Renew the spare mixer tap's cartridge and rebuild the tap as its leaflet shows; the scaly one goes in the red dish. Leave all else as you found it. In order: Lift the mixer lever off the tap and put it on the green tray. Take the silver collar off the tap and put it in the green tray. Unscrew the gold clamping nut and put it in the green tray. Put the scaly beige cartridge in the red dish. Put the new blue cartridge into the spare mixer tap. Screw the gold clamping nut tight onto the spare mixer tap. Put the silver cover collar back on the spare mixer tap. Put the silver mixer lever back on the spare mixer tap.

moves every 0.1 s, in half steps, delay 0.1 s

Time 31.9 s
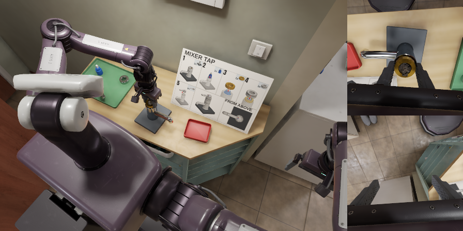C562 R604686292500600501415500553110e566606229 L470732386500600500413500550043e401638394

hold
hold
L498500498500500500500
L498500498500502500500
L498498498500516500500
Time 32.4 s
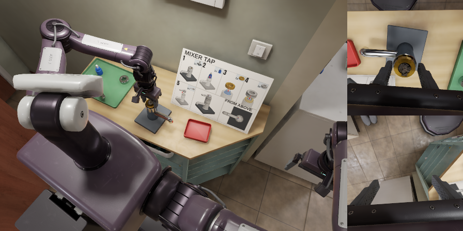C562 R603685292500600501415500553110e566606229 L470732387500600500412500548053e401638394

L498498498500534500500
L496498500500562500500e508486500
L496500500500588500500
L498500498500598500500
L498500498500598500500e510482499
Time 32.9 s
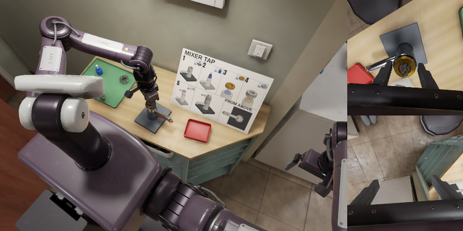C562 R603685292500600501415500553110e566607229 L470731387500600500451500587053e401636394

L498498498500598500500
L498498498500600500500
L496500500500600500500
L496500500500598500500e508484500
L498498500500598500500
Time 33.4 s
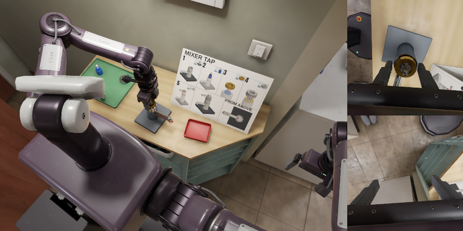C562 R604685292500600501415500553110e566607229 L470732387500600500544501590053e403632393

L498498498500600500500
L496500498500600500500e508482498
L496498500500598498500
L498498500500598500500
L496500498500600500500e514480497
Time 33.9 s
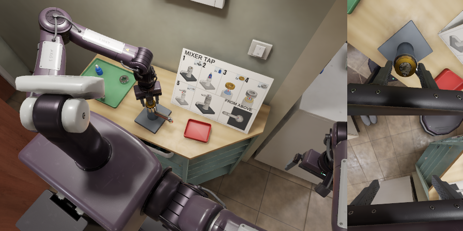C562 R604686292500600501415500553110e566607229 L471731387500600500599500516053e405627393

L498500498500600500500
L496498498500598500500
L498498500500598500500e502500500
L498498500500600500500
L496500500500600500500
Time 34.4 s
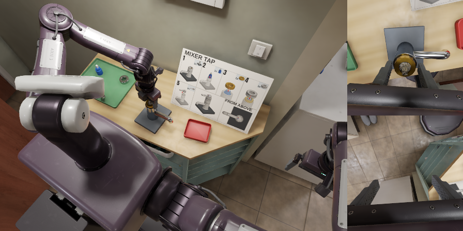C562 R604686292500600501415500553110e566607229 L471731386499600500570501429053e407624392

L496500500500598498500e500506500
L496498498498598500500
L496498498500596500500e500506502
L498498500500580498500e498510502
L498500500500560500500
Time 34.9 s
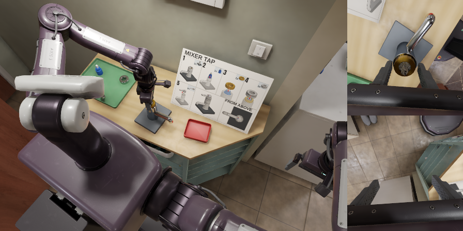C562 R604685292500600501415500553110e566607229 L470731386500600501478500402053e406624392

L498500500500532500500
L498498498500510500500
hold
L496500500500500500478
L496500500
hold
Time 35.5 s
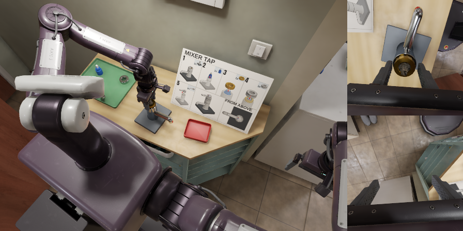C562 R604685292500600501415500553110e566607229 L470731386500600501464500407053e407624392

hold
hold
hold
hold
hold
L496498498500484500500
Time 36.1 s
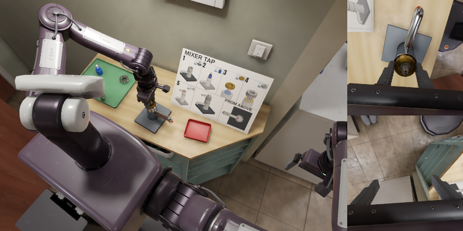C562 R604685292500600501415500553110e566607229 L470731386500600501464501407042e407624392

L496498498500464500500
L496498498500436500500
L498498498500412500500
L498498498500404500500
L498498498500402500500
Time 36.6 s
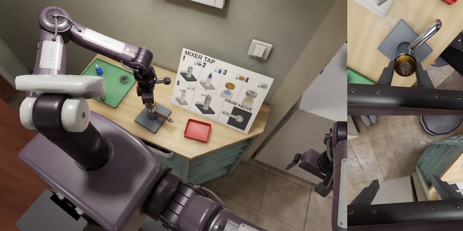C562 R603685292500600501415500553110e566607229 L470731386499600500519500402042e405627393

L498498498500400500500e500512502
L498498500500400500500
L496498500500402500500
L496498500500402500500
L496498500500400500500
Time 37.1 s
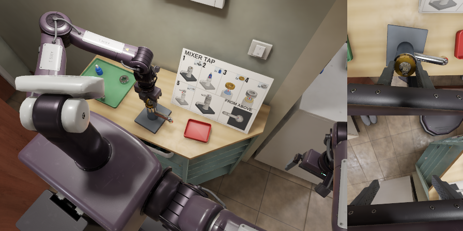C562 R604685292500600501415500553110e566607229 L471731386499600500591500459042e403631393

L496498500500400500500e498510502
L496498500500400500500
L496498500500400500500
L494498500500400500500
L494498500500400500500e502498500
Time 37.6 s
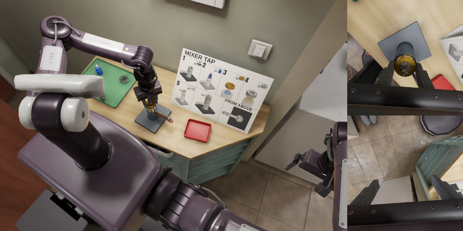C562 R604686292500600501415500553110e566606229 L471731387500600499586500552042e402636394

L494498500500402500500e506486500
L494498498500402502500
L494498498500400502500
L494500498500400500500e504498500
L494498498500400500500e506490500
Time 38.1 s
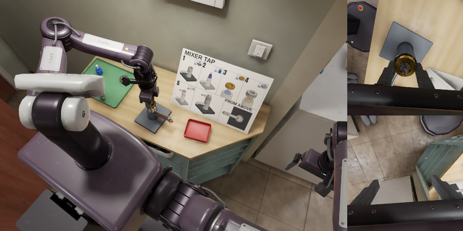C562 R604686292500600501415500553110e566606229 L471731387501600500507500600042e401637394

L494498498500402502500
L494498498500402500500e504508500
L494500496500404500500
L494500496498420500500
L494500496498440500514
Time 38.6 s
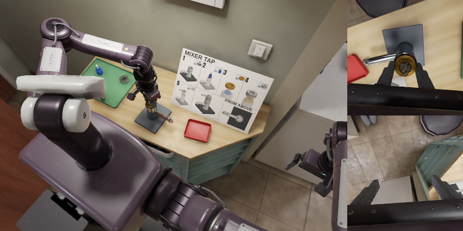C562 R604685292500600501415500553110e566607229 L470731387501600500424500565042e401637394

L494500496498468500511
hold
hold
L496500498500500500500
L498498498500500500500
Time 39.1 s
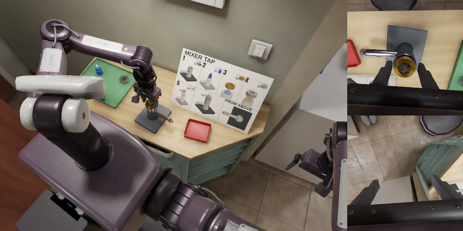C562 R603685292500600501415500553110e566607229 L470731387501600500412500548053e400639394

L500498500500504500500
L500498500500516500500
L498498498500534500500e506490500
L496500498500562500500
L496500498500586500500
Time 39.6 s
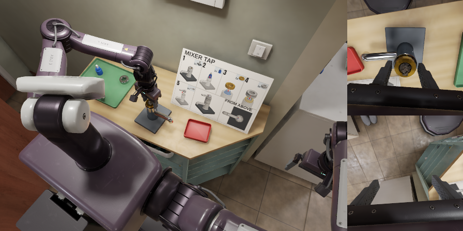C562 R604686292500600501415500553110e566607229 L470731387500600500424500564053e401638394

L496498498500598500500e508484500
L498498498500600500500
L498498500500600500500
L496500500498600500500e510484499
L496500500500598500500
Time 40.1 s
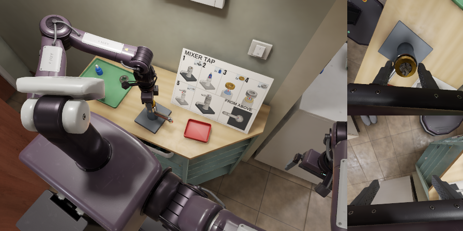C562 R604685292500600501415500553110e566607229 L470731387500600499507501600053e402635393

L498498500500598498500
L498498498500598500500
L496498500500600500500e510484499
L496500498500600500500
L498500500500598498500e508482498
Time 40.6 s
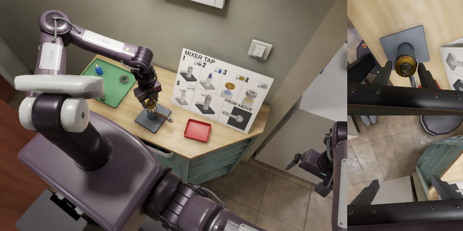C562 R604685292500600501415500553110e566606229 L471731387499600499590501543053e404629393

L496500500500598500500
L496498498500600500500
L498498498500600500500e512480497
L498498498500598498500
L496498498500598500500
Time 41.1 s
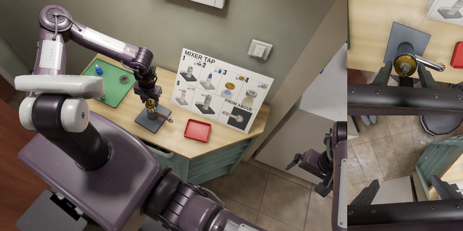C562 R604685292500600501415500553110e566607229 L471731386499600500587501451053e406624392

L498500500500600500500e504498500
L498500500500600500500
L496500500500598500500
L498498500500598498500e496506502
L498498498500596498500
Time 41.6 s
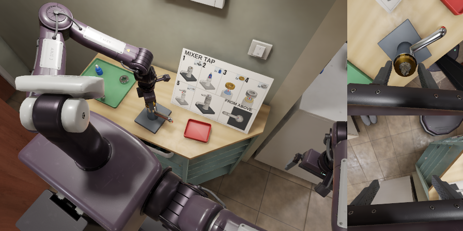C562 R604685292500600501415500553110e566607229 L470731386499600501519501402053e407623392

L496500500500580500500
L496500500500560500500
L498498498500532500500
L498498498
hold
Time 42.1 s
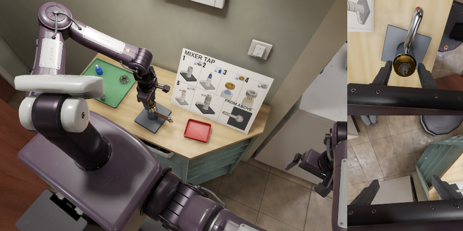C562 R604685292500600501415500553110e566607229 L470731386500600501464501407053e407622392

L496500500500500500478
hold
hold
hold
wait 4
L498498498500484500500
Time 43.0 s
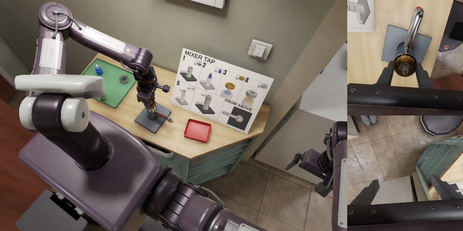C562 R604685292500600501415500553110e566607229 L470731386500600501464501407043e407622392

L496498498500464500500
L496498498500436500500
L496498498500414500500
L498498498500404498500e496514502
L498498498500400498500
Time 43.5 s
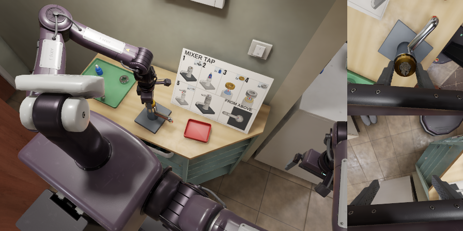C562 R604685292500600501415500553110e566607229 L470731386499600501510501400043e406625392

L498498498500400500500
L498498498500400500500
L496498498500402500500
L496498498500402500500e498512502
L496498500500400500500
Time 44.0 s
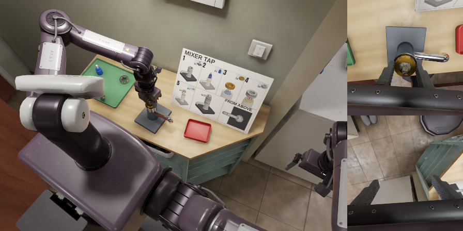C562 R604685292500600501415500553110e566607229 L471731386499600500587501451043e404630393

L496498500500400500500
L496498500500400500500
L496498500500400500500e502510500
L496498500500402500500
L496498500500402500500
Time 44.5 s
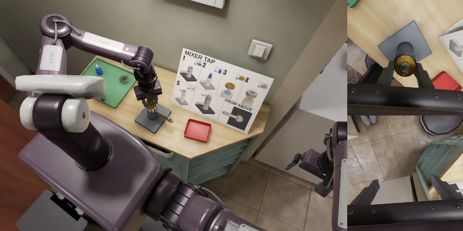C562 R604686292500600501415500553110e566607229 L471731387500600499590501543043e402634393

L494498498500400500500
L494498498500400500500e506494500
L494498498500400500500
L494498498500400500500e506502500
L494498498500402500500
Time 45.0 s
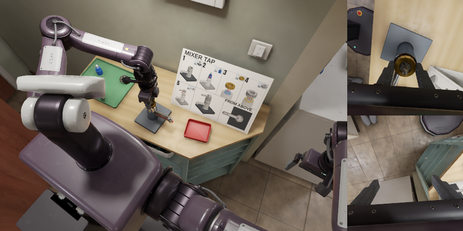C562 R604685292500600501415500553110e566607229 L471731387500600499516501599043e401636394

L494500498500402500500e508494500
L494500496500400500500
L494500496500404500500e506504500
L494500496498420500500
L494500496498442500515
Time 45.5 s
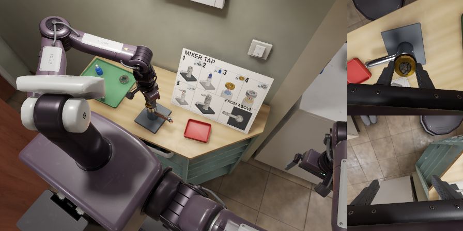C562 R604686292500600501415500553110e566607229 L470731387501600500429501571043e401636393

L494500496500468500510
hold
hold
hold
hold
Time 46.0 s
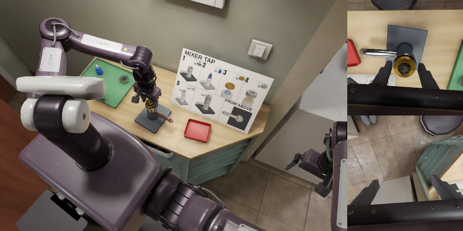C562 R603685292500600501415500553110e566607229 L470731387501600501412501548053e401637393

L500500500498502500500
L498498498498516500500
L498498498500534500500
L498498500502562500500e506488502
L498498500500588500500
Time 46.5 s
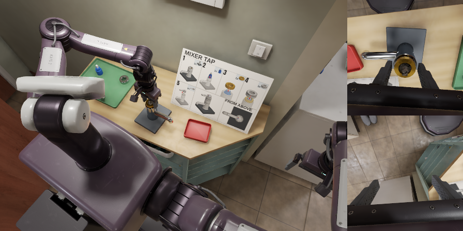C562 R604685292500600501415500553110e566607229 L470731386500600500423501564053e401636394

L498500500500598500500
L496500498500598500500e506486500
L496498498500598500500
L496498500500600500500e512480497
L496498500500600500500
